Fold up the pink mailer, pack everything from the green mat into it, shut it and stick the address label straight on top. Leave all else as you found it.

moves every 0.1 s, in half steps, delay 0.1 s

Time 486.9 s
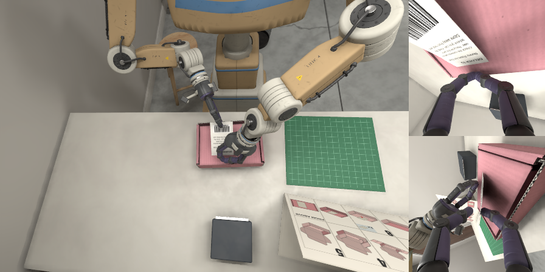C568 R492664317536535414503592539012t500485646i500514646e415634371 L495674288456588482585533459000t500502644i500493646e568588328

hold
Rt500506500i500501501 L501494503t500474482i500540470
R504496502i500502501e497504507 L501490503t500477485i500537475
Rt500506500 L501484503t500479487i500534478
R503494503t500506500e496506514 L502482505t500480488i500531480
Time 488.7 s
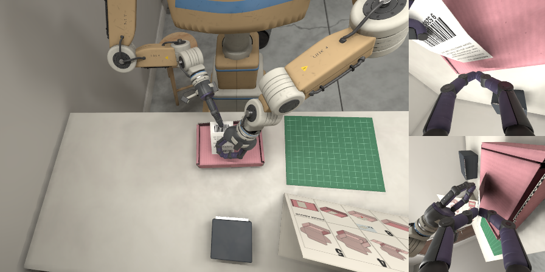C568 R493662316537535414503592539000t500496644i500508644e414635373 L495668291456588481585533459000t500503645i500493646e571584327

R507496488500498500500 L502496516
R507494488500496500500 L503496514
R507494490 L502496510
R503494493
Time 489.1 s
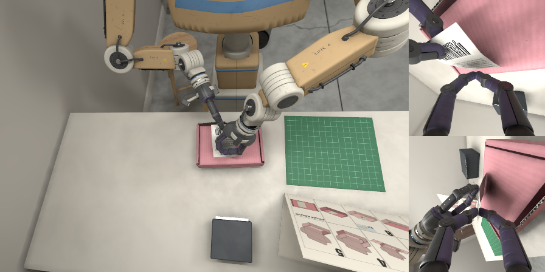C568 R494662313538535414502592539000t500496644i500508645e414633371 L495667294457588482585533459000t500503645i500493646e572584327

hold
R502496501 L501496503
hold
hold
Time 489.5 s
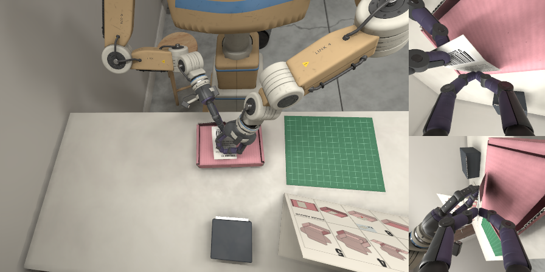C568 R494661311539535415502592539000t500496644i500508645e413632370 L495667294457588482585533459000t500503645i500493646e573583327

R501500503 L501498503
R500504504 L500500504
R500508504 L502504505
R501510503500498500500 L501506507
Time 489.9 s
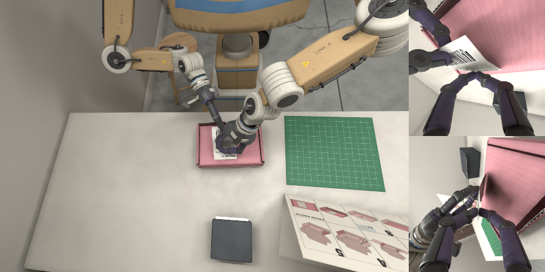C568 R494662311539535415502592539000t500496644i500508645e413632370 L495667294457588482585533459000t500503645i500493646e572584327

R500510504 L502506505
R501508507 L500508504499500502500
R500508509 L500508504
R502510510 L502508505
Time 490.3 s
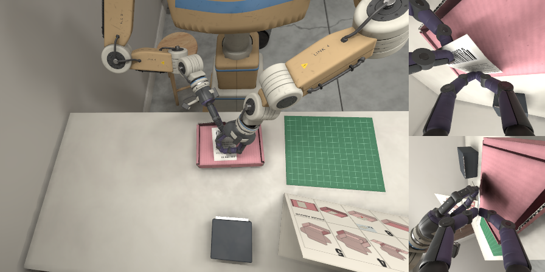C568 R494664312539535415502592539000t500496644i500508645e413632370 L494669295456588481585534459000t500503645i500493646e573585327

R502510510 L503506503
R502510510 L503508503
R501508507 L503506503
R502504505
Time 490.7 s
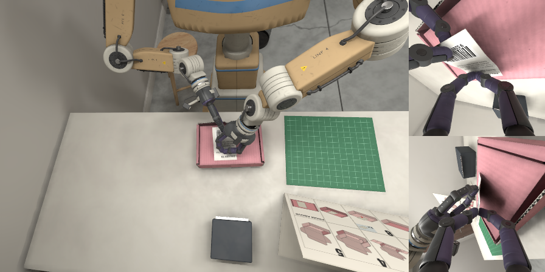C568 R494667313539535415502592539000t500496644i500508645e413633372 L495671295456588481585534459000t500503645i500493646e573586327

L503500503
hold
L501498503
hold
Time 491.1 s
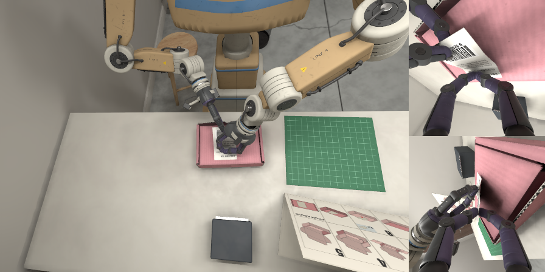C568 R494668314539535415502592539000t500496644i500508645e413634372 L495672296456588481585534459000t500503645i500493646e573587327

R501498503 Lt500481489i500530482
L501500503t500472481i500541469
L501504503t500471480i500542467
L501506503
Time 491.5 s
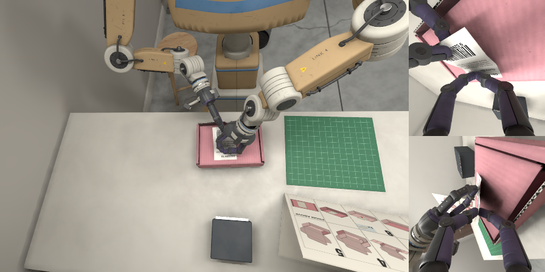C568 R494668314539535415502592539000t500496644i500508645e413634372 L495672296456588481585534459000t500503645i500493646e573587327

L502504501t500472480
L504504502
Rt500513493 L503506503
L503508503i500543466
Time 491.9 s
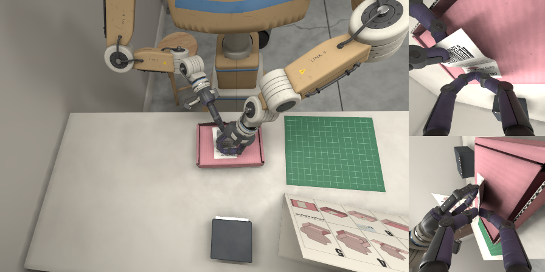C568 R494668314539535415502592539000t500496644i500508645e413634372 L495674296456588481585534459000t500502645i500493646e572588327

hold
hold
R501496503 L501504503
hold
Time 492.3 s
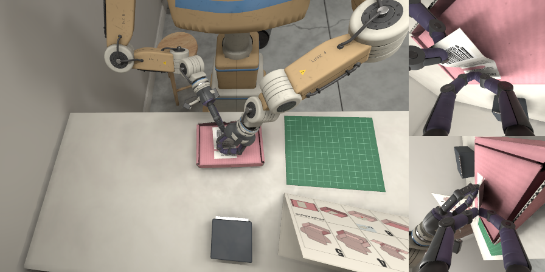C568 R494668314539535415502592539000t500496644i500508645e413634372 L495674295456588481585534459000t500501644i500492647e573589327

hold
Rt500510495i500485493
Rt500503499i500495498
Rt500499500i500501500
R502496501t500497500i500503500
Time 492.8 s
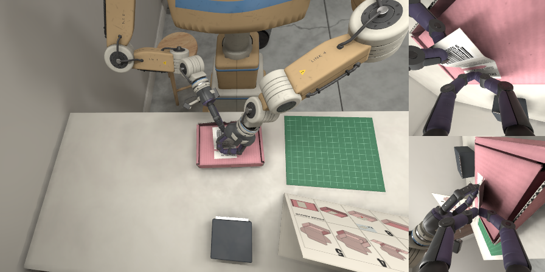C568 R494668314539535415502592539000t500496644i500508645e413634372 L495674295456588481585534459000t500501644i500492647e572589327

Rt500496500i500504500
Ri500504500
Rt500498500
hold
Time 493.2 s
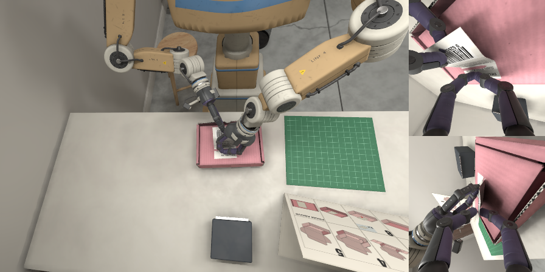C568 R494668314539535415502592539003t500492645i500511645e413633372 L495674295456588481585534459000t500501644i500492647e572589327

Ri500502501
hold
hold
R499498506i500501500
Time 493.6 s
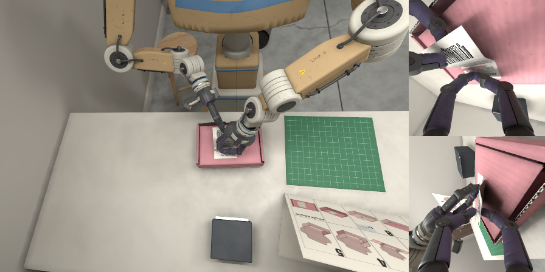C568 R494668314539535415502592539005t500491644i500513645e413633372 L495674295456588481585534459000t500501644i500492647e572589327

R500498511
R499498513
R498498514
R500498515
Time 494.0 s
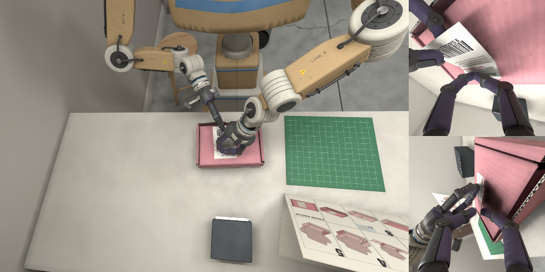C568 R494668315539535415502592539007t500491644i500515646e413634373 L495674295456588481585534459000t500501644i500492647e572589327

R501500518i500496498
R502496501
R502496496i500494497
Ri500495498
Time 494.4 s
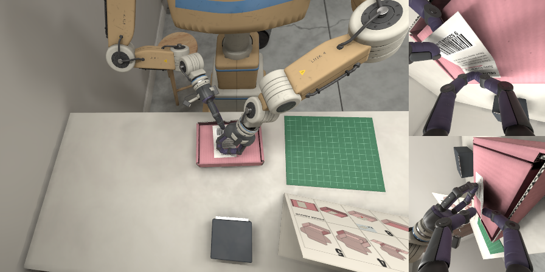C568 R494668316539535415502592539008t500491644i500516646e413635374 L495674296456588481585534459000t500501644i500492647e572589327

hold
hold
hold
R501498503502500501500t500490500i500506500
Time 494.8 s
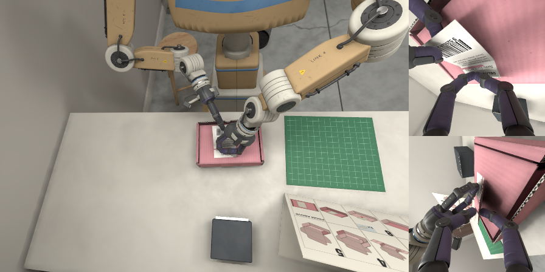C568 R494668315539535415502592539004t500491644i500512644e413634373 L494674296456588481585534459000t500501644i500492647e572589327

R499494502508500501500t500489501i500510501
R500490500515498500500t500490501i500512502 L503504503
R501488498524498500500i500510502
R503488499530500500500i500507502 L503506503
